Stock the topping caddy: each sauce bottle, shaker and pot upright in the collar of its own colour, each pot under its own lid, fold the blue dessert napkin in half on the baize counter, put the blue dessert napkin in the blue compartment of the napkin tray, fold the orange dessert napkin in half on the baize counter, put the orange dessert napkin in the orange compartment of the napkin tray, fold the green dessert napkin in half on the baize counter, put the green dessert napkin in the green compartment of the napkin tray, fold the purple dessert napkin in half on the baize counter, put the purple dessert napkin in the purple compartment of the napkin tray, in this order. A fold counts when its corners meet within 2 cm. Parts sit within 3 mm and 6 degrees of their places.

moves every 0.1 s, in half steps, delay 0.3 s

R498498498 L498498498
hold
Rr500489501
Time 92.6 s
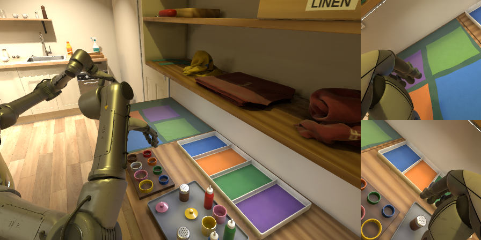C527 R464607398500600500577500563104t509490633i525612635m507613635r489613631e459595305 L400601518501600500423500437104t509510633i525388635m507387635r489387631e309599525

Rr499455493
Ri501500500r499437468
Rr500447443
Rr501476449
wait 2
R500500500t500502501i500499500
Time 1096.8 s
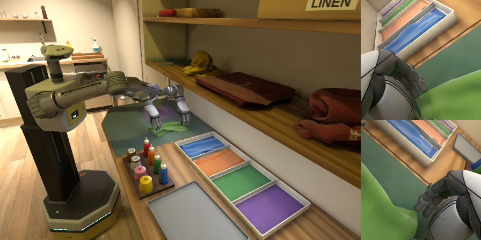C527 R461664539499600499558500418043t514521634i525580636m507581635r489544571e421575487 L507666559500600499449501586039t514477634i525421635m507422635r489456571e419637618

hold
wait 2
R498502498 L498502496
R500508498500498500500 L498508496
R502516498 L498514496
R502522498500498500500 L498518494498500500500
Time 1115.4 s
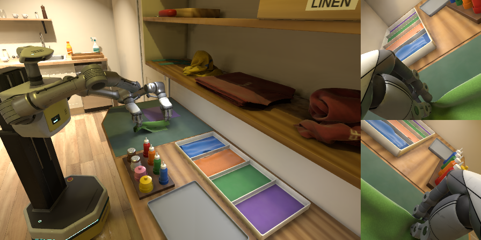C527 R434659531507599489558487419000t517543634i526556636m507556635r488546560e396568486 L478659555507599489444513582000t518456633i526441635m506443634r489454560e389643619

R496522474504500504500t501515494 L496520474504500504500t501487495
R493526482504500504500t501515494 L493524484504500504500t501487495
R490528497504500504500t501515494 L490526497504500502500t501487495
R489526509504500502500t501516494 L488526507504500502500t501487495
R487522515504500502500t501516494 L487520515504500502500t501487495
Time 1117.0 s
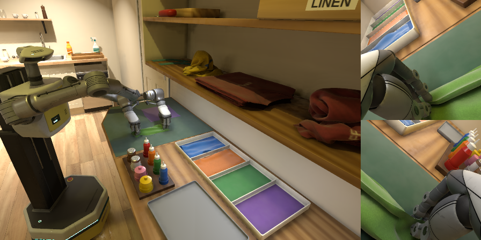C527 R431671529502600497558496419000t517543634i526556636m507556635r488546560e400575481 L474671553502600496443504582000t518456633i526441635m506443634r489454560e388647617

R501500492t496478501i500519501m500522501r501497508 L501500492t496523501i500484500m500481501r500502509
R501500490t497481501i500517500m500518501r500499506 L501498492t497519501i500484500m500485501
R501500490i500510499r500499505 L501498492r500501504
R501496492t500497500 L501494492
R501492492r500500501 L502492494
R500484496 L500482496
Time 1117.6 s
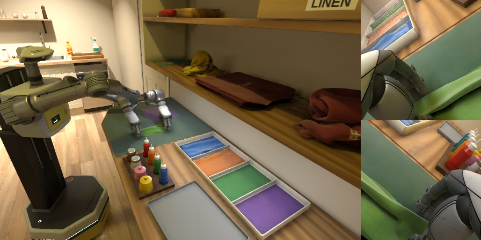C527 R432671527502600497558496419040t514522634i525577636m507579636r490543570e400575480 L475672551501600496443504582040t514478634i525422635m507421635r489456570e389647615

R496474498 L498472498
R492466505 L494464504
R491462509 L493460508
R491466511 L491464511
R491472511 L491472511
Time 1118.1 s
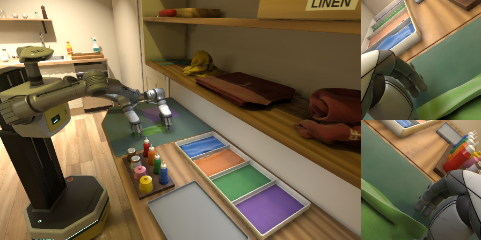C527 R432668526502600497558496419044t514520634i526581635m507581636r489543572e399572478 L476668550502600496443504582044t514480634i525419635m507419636r489456571e390645615

R493482508 L493482508
hold
hold
hold
Lt500499500i501499500
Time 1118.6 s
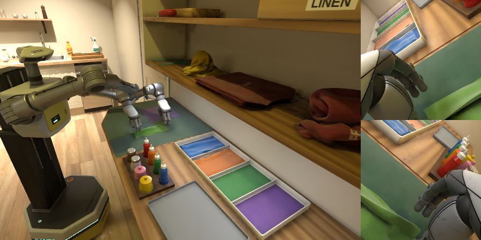C527 R430661529502600497558496419044t514520634i526581635m507581636r489543572e398569479 L474661553502600496443504582044t514480634i525419635m507419636r489456571e390642618

R498498498 Lt502489501i501487501m500494501r500501502
Lt507460496i502464495m500475503r499500520
Lt512436483i502444483m499439492r496468553
Lt514431468i502442470m498434483r493411548
Lt510453471m498446474r493392512
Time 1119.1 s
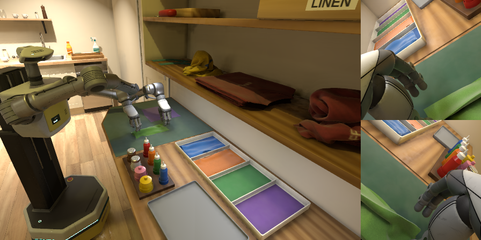C527 R430661529502600497558496419044t514520634i526581635m507581636r489543572e398569479 L474661553502600496443504582043t516467635i526404636m507410638r489458577e390642618

Lr495419479
Lt502493494i500497497m500492492
Lt500502501i496513513m500509506r500494495
Lt498514501i490545529m499550522r501524516
Lt495532494i490579530m500597503r505581518
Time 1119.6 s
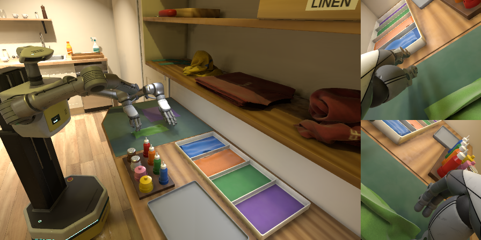C527 R430661529502600497558496419044t514520634i526581635m507581636r489543572e398569479 L474661553502600496443504582040t530398604i529346606m505337614r481346607e390642618

Lt494547482i495584514m502599462r507605479
Lt495544479i500562501m503561450r507579448
Lt497536473i504547498
Lt497533470
Lm500501497r500501493
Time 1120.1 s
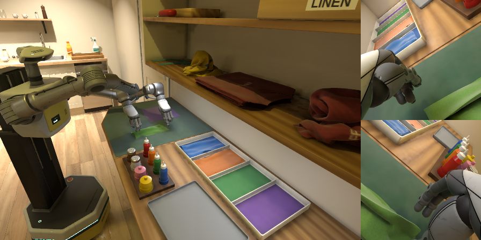C527 R430661529502600497558496419044t514520634i526581635m507581636r489543572e398569479 L474661553502600496443504582000t525419617i513407638m506450594r488453596e390642618

Rt500501500i500501500 Lt499527463m500501497r500500496
Rt502512500i501512500m500506501r500500502 Lt502507470m500500495
Rt506535497i502539494m500525503r499500520 Lt500502492i501506498
Rt511559485i503562479m499561492r496532553 Lt500502498i500503499
Rt515571467i502557472m498565482r493589547
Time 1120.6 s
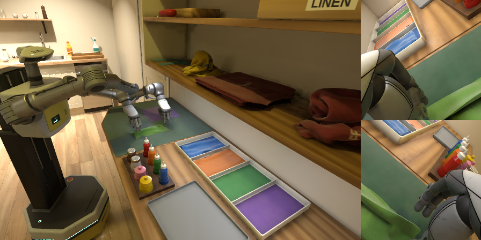C527 R430661529502600497558496419044t514523634i526584636m507582636r489543572e398569479 L474661553502600496443504582000t523450590i518445636m507453582r489457572e390642618

Rt511550471i501531480m498553474r493609511 Lt500501499i500501500
Rt506524482i500510491m498526481r495580480
Rt501505496i499502498 Lt500500499
Rt499497502i495488511m499492507r500505495
Rt498485501i490456527m499444523r502470519
